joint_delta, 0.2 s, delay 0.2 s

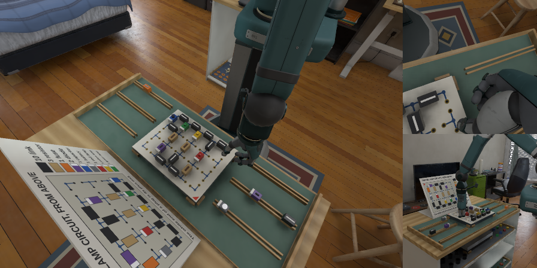R joints -10 44 110 26 -94, 496 44 100, 14 -58 -80, -20 77 -60, 16, tips 15 41 124, 22 71 99, 5 74 105. Torso joints 716. Base. Camera 785 68 599, -53 -20 -83, -43 90 5

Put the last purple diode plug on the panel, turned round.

R465508480511378501t500500500i500500500m500500500 B500500500
